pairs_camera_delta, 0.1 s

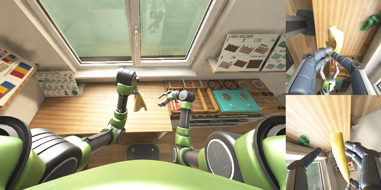R 137 46 789, -71 38 60, -21 69 -69, 59, tips 0 -39 146, 12 37 147, -12 38 147. L -48 -29 679, 14 52 84, -1 -85 53, 0, tips 0 3 142, 12 -10 148, -12 -10 147. Base. Head 0 58. Camera 1779, 0 -53 -85

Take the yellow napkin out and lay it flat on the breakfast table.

R: position x=-4 y=+1 z=-1 rotation rx=+0.4 ry=-0.3 rz=+1.0 grip=-17 thumb thumb_x=+0 thumb_y=+10 thumb_z=+0 index index_x=+0 index_y=-10 index_z=+0 middle middle_x=+0 middle_y=-10 middle_z=+0 | L: position x=+0 y=+0 z=+4 rotation rx=-0.1 ry=-0.9 rz=-2.4 thumb thumb_x=+0 thumb_y=-2 thumb_z=-1 index index_x=+0 index_y=+2 index_z=-1 middle middle_x=+0 middle_y=+2 middle_z=-1 | base forward=+0 left=+0 turn_left=+0.0
